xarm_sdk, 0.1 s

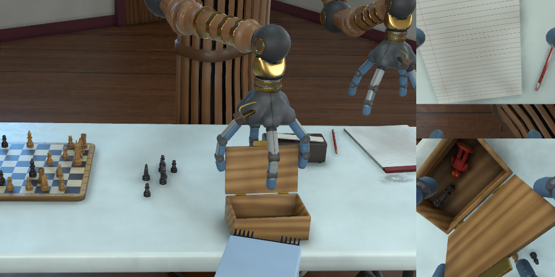R 581 -705 129, 0 0 -100, -76 65 0, 153, tips 0 -92 179, 92 1 179, 0 81 179, -94 0 179. L 578 -104 128, 0 0 -100, 0 -100 0, 195, tips 0 110 179, 110 0 179, 0 -110 179, -110 0 179. Camera 1402 -1882 811, -59 70 -40, 75 65 4
right.set_servo_cartesian([580.9, -705.2, 128.9, 180.0, 0.1, -130.2])
right.set_gripper_position(666)
right.move_thumb(0.0, -91.9, 179.3)
right.move_index(91.6, 0.5, 178.6)
right.move_middle(-0.1, 80.8, 179.2)
right.move_ring(-93.6, 0.5, 178.6)
left.set_servo_cartesian([578.1, -104.5, 128.5, -179.9, 0.1, 0.0])
left.set_gripper_position(850)
left.move_thumb(0.0, 109.8, 178.8)
left.move_index(109.9, 0.0, 178.8)
left.move_middle(0.0, -109.9, 178.8)
left.move_ring(-109.8, 0.0, 178.8)

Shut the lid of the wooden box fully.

right.set_servo_cartesian([586.3, -709.6, 130.0, 180.0, 0.1, -130.2])
right.set_gripper_position(667)
right.move_thumb(0.0, -92.0, 179.3)
right.move_index(81.8, 0.3, 179.7)
right.move_middle(-0.1, 80.9, 179.7)
right.move_ring(-84.7, 0.2, 179.7)
left.set_servo_cartesian([578.3, -104.6, 128.4, -179.9, 0.1, 0.0])
